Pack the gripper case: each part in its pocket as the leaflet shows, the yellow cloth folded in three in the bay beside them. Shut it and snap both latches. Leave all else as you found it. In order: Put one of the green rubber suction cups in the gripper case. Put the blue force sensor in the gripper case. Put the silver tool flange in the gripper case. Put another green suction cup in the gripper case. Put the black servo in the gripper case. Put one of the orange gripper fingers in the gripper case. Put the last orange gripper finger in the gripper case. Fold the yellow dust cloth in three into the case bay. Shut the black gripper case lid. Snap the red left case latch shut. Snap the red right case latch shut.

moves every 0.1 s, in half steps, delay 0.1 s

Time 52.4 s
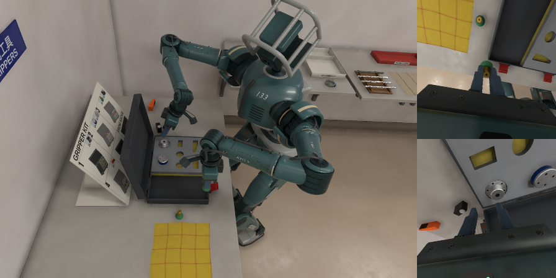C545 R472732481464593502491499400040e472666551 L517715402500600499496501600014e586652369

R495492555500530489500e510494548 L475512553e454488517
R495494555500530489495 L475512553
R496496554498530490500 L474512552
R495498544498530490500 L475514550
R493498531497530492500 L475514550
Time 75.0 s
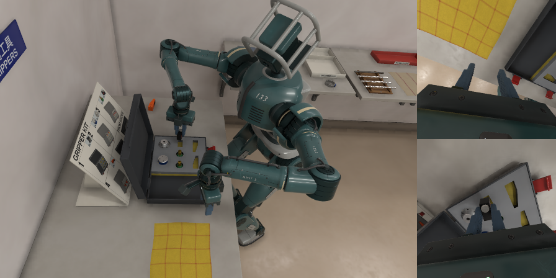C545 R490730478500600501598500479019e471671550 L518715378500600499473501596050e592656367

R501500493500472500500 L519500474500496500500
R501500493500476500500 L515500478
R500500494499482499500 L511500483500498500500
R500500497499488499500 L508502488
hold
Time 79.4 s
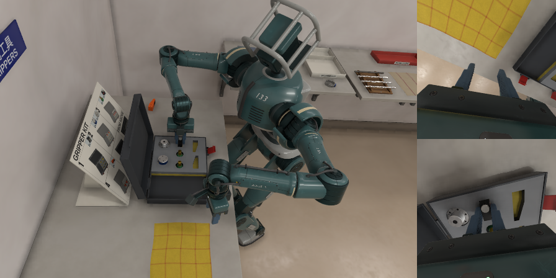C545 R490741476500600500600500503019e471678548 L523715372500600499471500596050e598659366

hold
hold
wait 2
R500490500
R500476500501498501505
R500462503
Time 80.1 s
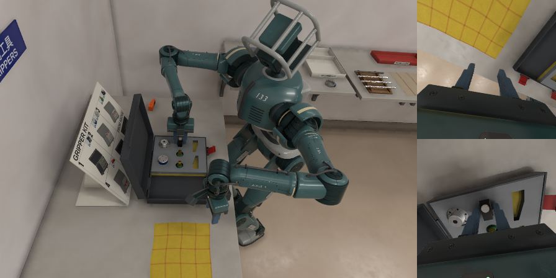C545 R490740476500600500600500503030e471677548 L523715372500600499471500596050e598659366

R498456509499500501500
R490460526494502500500
R480468545493504499500
R475482562492506500500
R472490572489508500500
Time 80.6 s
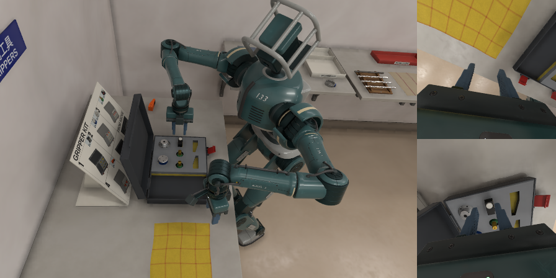C545 R488730482500600497600500502035e472673556 L523715372500600500471500596050e598659366

R470496576489508500500
R468498576490506499504
R463498572490506499500
R457500570489504500500
R453502566489502500497
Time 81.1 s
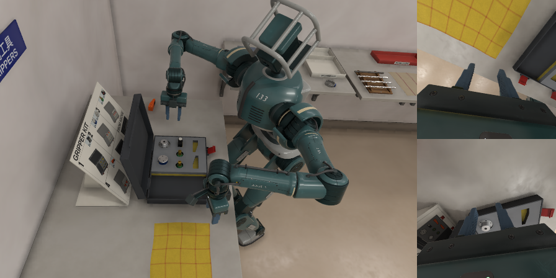C545 R481729500499599487600501496039e483675584 L523715372500600500471500596050e598659366

R447502563490502502500
R446504562490502502500
R447506563490502499500
R447506563489502500500
R444506560489502500500
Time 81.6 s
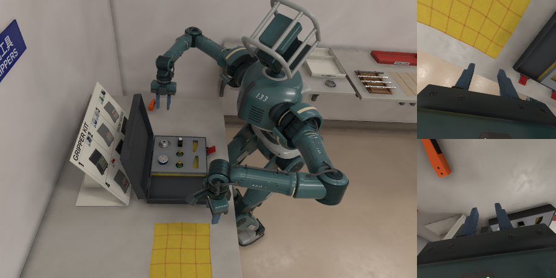C545 R467729518498597477600501494036e497678601 L523715372500600500471500596050e598659366

R444506560490502502500
R448510556490502502505
R461520545
R470530532497500500497
R481530521
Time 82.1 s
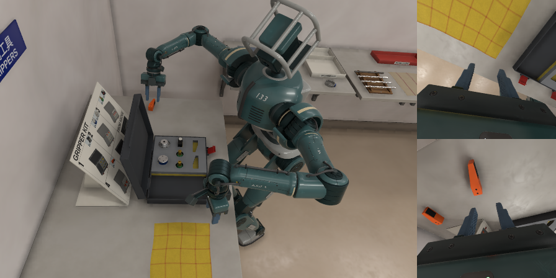C545 R452733535497594467600500492041e505678607 L523715372500600499471500596050e598659366

R489522512
R495512506
hold
hold
hold
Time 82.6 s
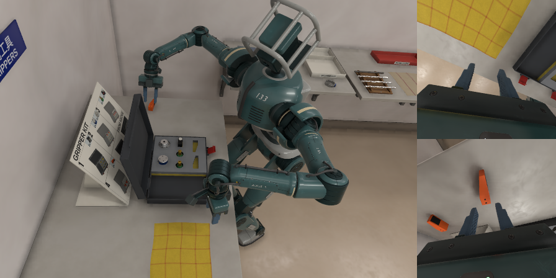C545 R449738539497594466600500492038e505679607 L523715372500600499471500596050e598659366

R500504500
R500512497500500500503
R500518497
R501522499500502500494
R500524500
R500522500499500499495
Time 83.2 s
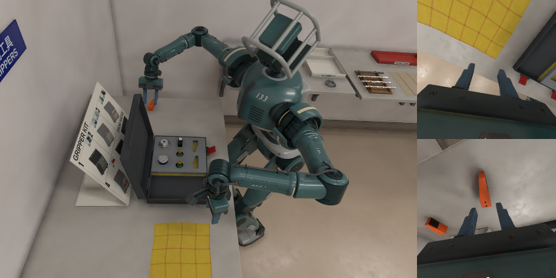C545 R449740538497594466600500492041e505679607 L523715372500600499471500596050e598659366

R500518500
R500514500
hold
hold
R501500499500500500492
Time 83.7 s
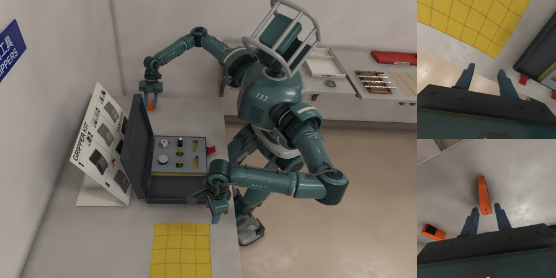C545 R449745538498594466600500491033e504680607 L523715372500600499471500596050e598659366

hold
R500500500500500500492
hold
R500500500500500500492
hold
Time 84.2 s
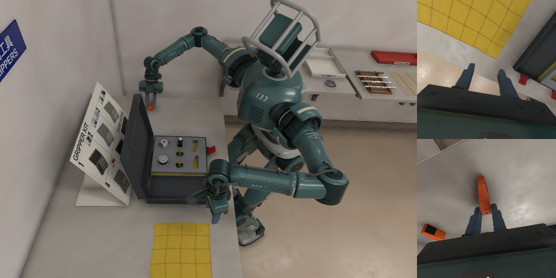C545 R449746538497594466600500491021e504680607 L523715372500600499471500596050e598659366

R500500500500500500492
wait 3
R500488500
R500474500
R500458500
R501446499
R508440491
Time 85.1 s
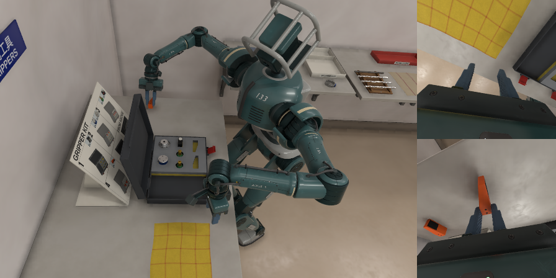C545 R449740538497594466600500491021e505679607 L523715372500600499471500596050e598659366

R518442481501500501500
R531458463
R543478447500498500500
R550490437499496499500
R554494433499496499500e480494484 Le500502500
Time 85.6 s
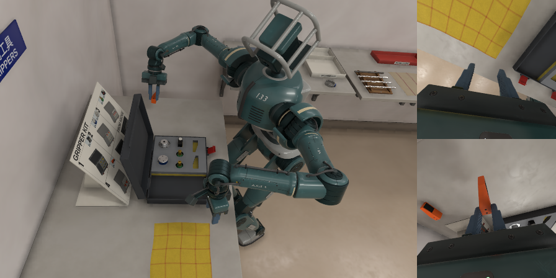C545 R454728532497594466600501492021e504678607 L523715372500600499471500596050e598659366

R557498433500496500500
R555498434
R557500436500496500500
R555498434
R553496434499498499500
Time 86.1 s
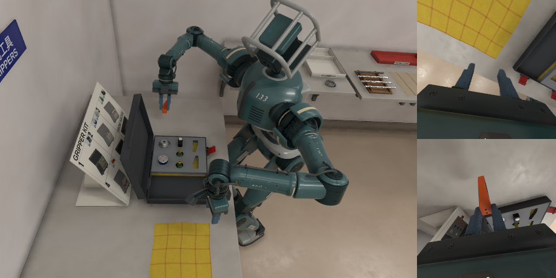C545 R471727512498594466600501495021e497677601 L523715372500600499471501596050e598659366

R553496434499496499500e459490453
R553496434
R553496434500496500500
R554498436
R554500436500496500500
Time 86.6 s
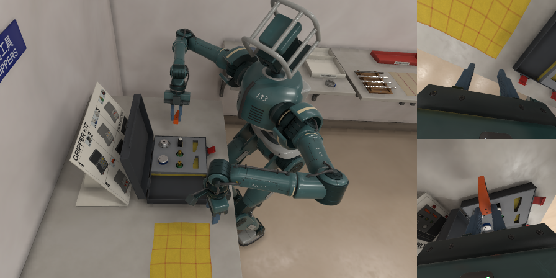C545 R485726493499594466600500498021e484675587 L523715372500600499471501596050e598659366

R554504433
R552508429499496499500e463496411
R550510429
R548512430499498501500
R542512428499498501500e483500400
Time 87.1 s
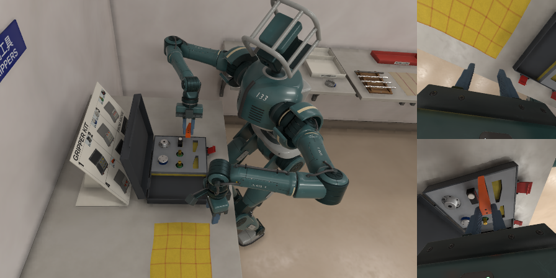C545 R500727474501594466600500501021e473675563 L523715372500600499471501596050e598658366

R537514425500498500500
R524514433
R512514443
R505512459
R503510473
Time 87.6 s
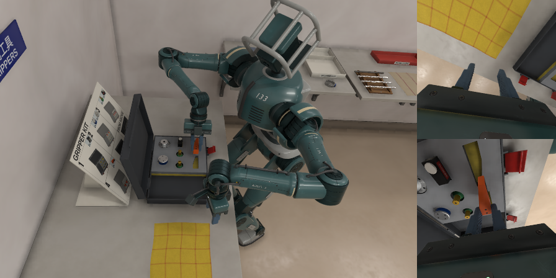C545 R508731455500594466600501503021e471676539 L523715372500600499471501596050e598659366

R501504484
hold
hold
hold
R500500497
R500502492500498500500
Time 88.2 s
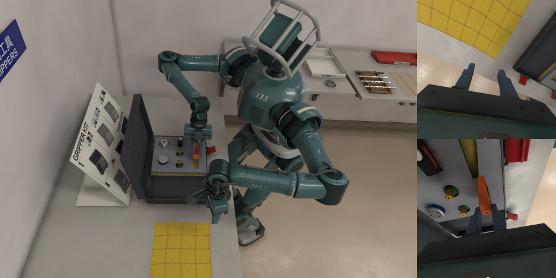C545 R509733451500594466600501503021e471677535 L523715372500600499471500596050e598659366

R499502483
R501502479
R502504474
R503506473
R501512479
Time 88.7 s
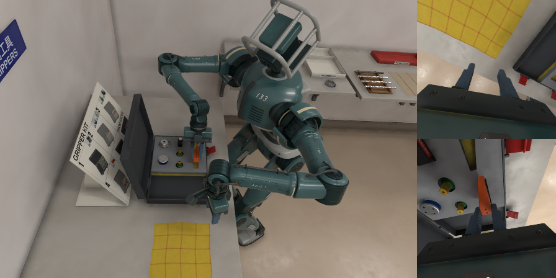C545 R509733447501594466600500503021e472677530 L523715372500600499471501596050e598659366

R500516489
R500514497
R500510500
R500504500500498500500
hold
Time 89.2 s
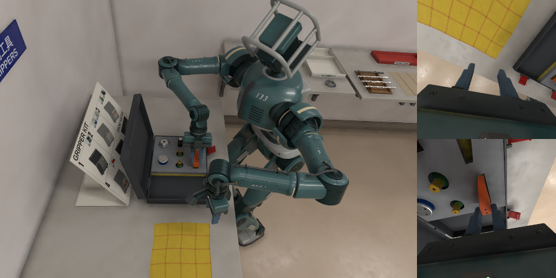C545 R509737444501594466600500503021e472680528 L523715372500600499471500596050e598659366

R500500500
hold
hold
R500502500e499494501
R500506500
R500506500
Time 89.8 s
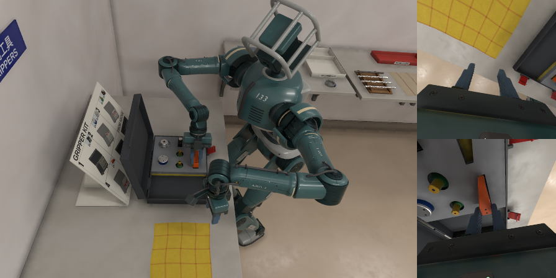C545 R509737444501594466600500504021e472679528 L523715372500600499471500596050e598659366

R500506500
R499506499
R499506499
R500508500
R500508500
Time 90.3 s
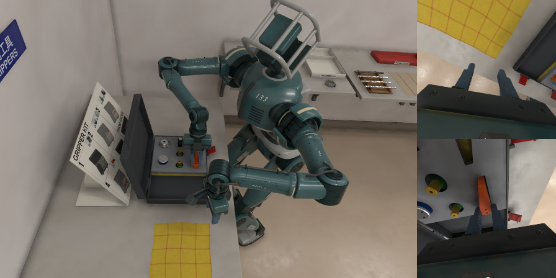C545 R509739443501594466600500504021e472680527 L523715372500600499471500596050e598659366

R500508500
R500508500
R500506500
R500506500
R500506500
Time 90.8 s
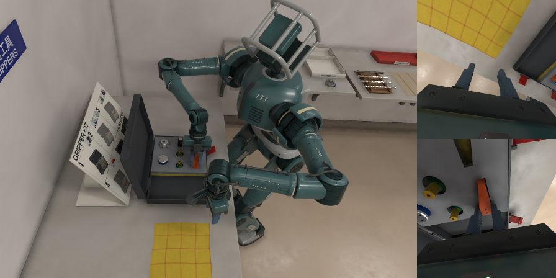C545 R509741443501594466600500504021e472681527 L523715372500600499471500596050e598659366

R499506501
hold
R500500500
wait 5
R500500500500500500515
R500500500500500500511
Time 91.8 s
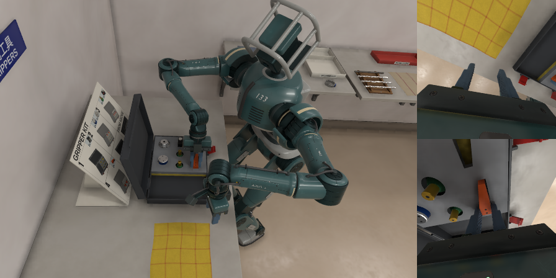C545 R509741443501594466600500504021e472682527 L523715372500600499471500596050e598659366

hold
hold
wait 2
R500488500
R499472501
R497456503500502500505
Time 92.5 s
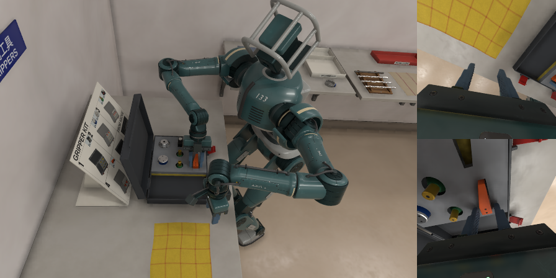C545 R509740443501594466600500504032e472681527 L523715372500600499471500596050e598659366

R495448506
R488450522499500499497
R480460542
R473480565
R466494578
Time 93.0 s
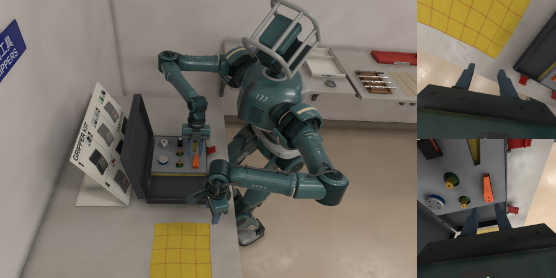C545 R507729447501594465600500504034e471675534 L523715372500600500471500596050e598659366

R465500582
R465500582
R465500582e518498598
R463500581503502500505
R462500579
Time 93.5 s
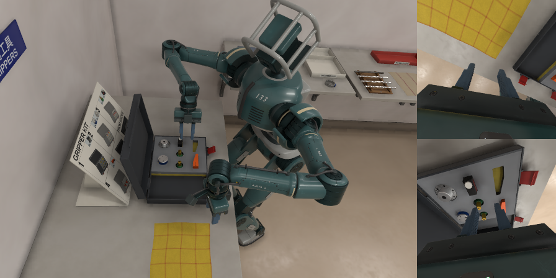C545 R497727471501594465600500504034e473676562 L523715372500600500471500596050e598659366

R459502579500500500497
R455500575
R452500573
R449500573
R448500571
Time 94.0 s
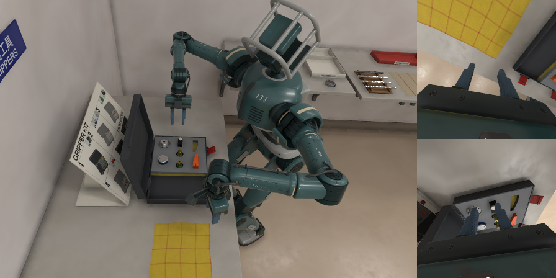C545 R485727493501594465600500503036e484677587 L523715372500600500471500596050e598659366

R446500570
R445502569503500500505
R445504569
R443502570500500500500
R442500566500500500497
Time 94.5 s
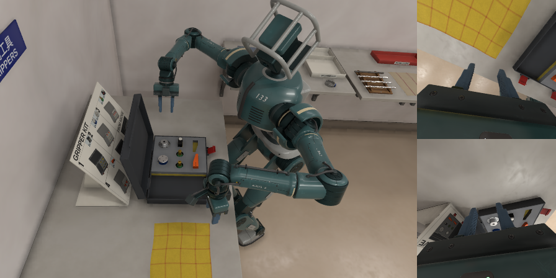C545 R470727512501594466600500503041e496678600 L523715372500600500471500596050e598659366

R437500556
R429502538
R420504521e475496480
R412506506
R408506499
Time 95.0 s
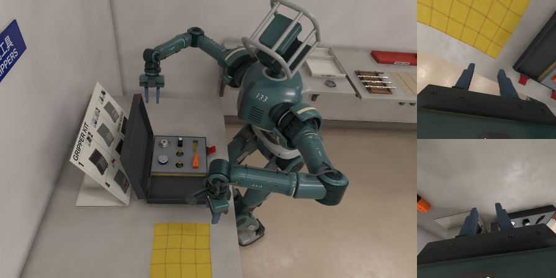C545 R451728525502594465600499503038e498678602 L523715372500600499471500596050e598659366

R408504496e454498452 Le499502501
R409502495
R409502495
R412506495
R415516492
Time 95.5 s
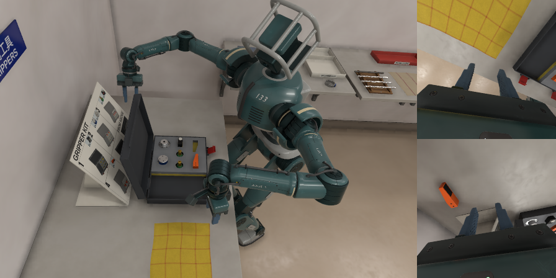C545 R426729525502594465600499503038e485678588 L523715372500600499471501596050e598659366

R420528486
R433532481
R447530478
R461524480
R475518485
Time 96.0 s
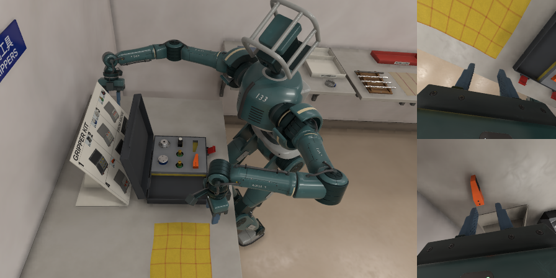C545 R406735522502594465600499503038e475681567 L523715372500600499471501596050e598659366

R488508492
hold
hold
hold
R501506499
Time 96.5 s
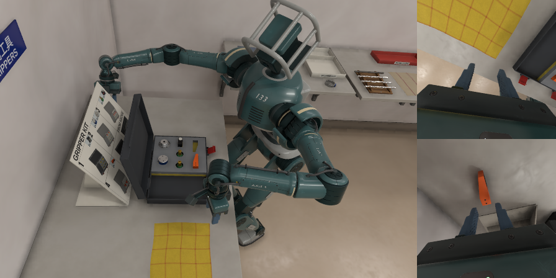C545 R403738520501594466600500503038e473682562 L523715372500600499471500596050e598659366

R501512499500500500503
R501518499500498500500
R503520497500498500495
R503522497500498500500
R500522497
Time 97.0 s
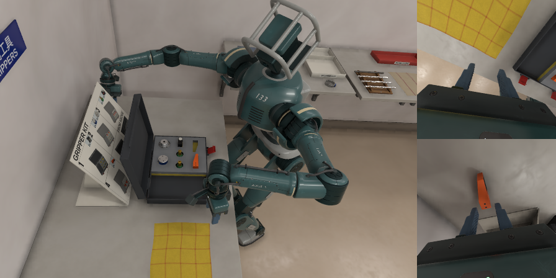C545 R403741519502594466600500504036e473684561 L523715372500600499471500596050e598659366

R499518499500498500500
R500514500
R500508500
hold
R500500500500500500503
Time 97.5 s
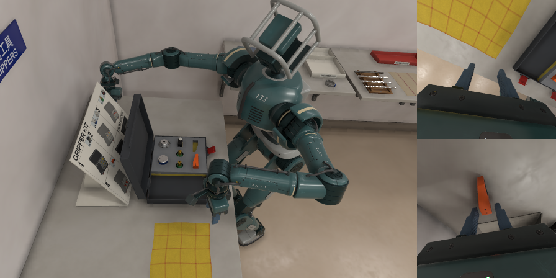C545 R403745519502594466600500505035e473686560 L523715372500600499471500596050e598659366

R500500500500500500492
R500500500500500500492
hold
R500500500500500500492
hold
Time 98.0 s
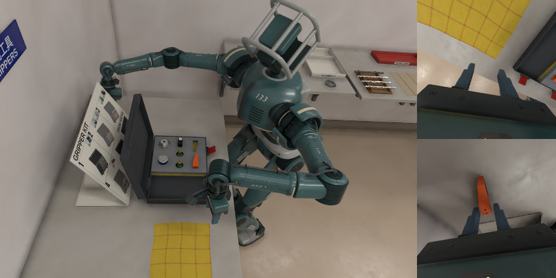C545 R403746519502594466600500505030e473686560 L523715372500600499471500596050e598659366

R500500500500500500492
R500500500500500500492
hold
R500500500500500500492
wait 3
R503488503
R506474503
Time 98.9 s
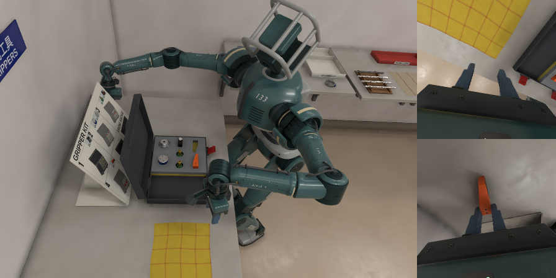C545 R403746519502594466600500505021e473686560 L523715372500600499471500596050e598659366

R507454504
R512438505500496500500
R526434510501492501500
R543442512500486500500
R564464519500478500500e527480565 Le500500500
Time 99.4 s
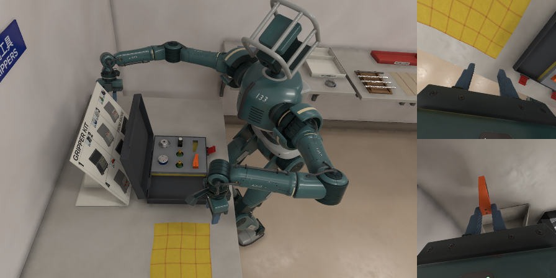C545 R407732520502594466600500508021e475680567 L523715372500600500471500596050e598659366

R583484522500470500500
R592496525500466497500
R594498525500464497500
R597498525500466497500
R599494526499466499500
